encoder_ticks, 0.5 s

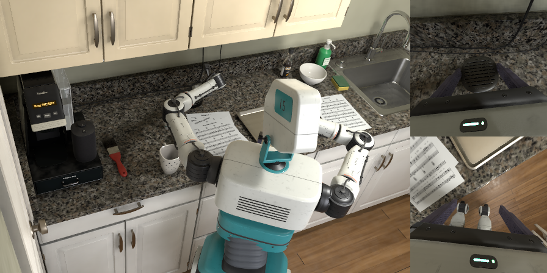R joints 92 18 -82 107 -85 98 -90, 372 -21 63, 0 0 -100, 0 -100 0, 128. L joints 86 37 -88 65 45 -81 81, 695 421 47, 44 51 -74, 76 -65 0, 108. Torso joints 354. Base. Camera -989 112 1402, 72 9 -69, 23 -97 12
3100,2252,1115,3267,1079,3159,1021,128,3025,2471,1052,2789,2565,1131,2975,108,354,0,0,2048

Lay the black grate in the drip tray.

3099,2252,1114,3268,1078,3158,1022,128,3015,2471,1060,2790,2557,1134,2975,128,356,0,0,2048
